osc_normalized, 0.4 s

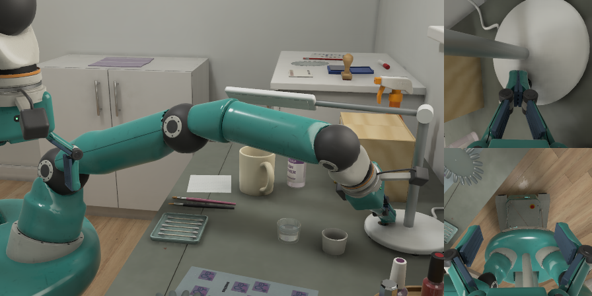R 480 32 935, 0 0 -100, 0 -100 0, 96. L 587 630 778, -1 70 -72, 48 -63 -62, 0. Camera 1049 -83 1189, -77 55 -33, 58 81 0

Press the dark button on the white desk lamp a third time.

[0.000, 0.000, 0.000, 0.000, 0.000, 0.000, -1.00, 0.005, -0.004, 0.025, 0.009, -0.004, 0.000, 1.00]
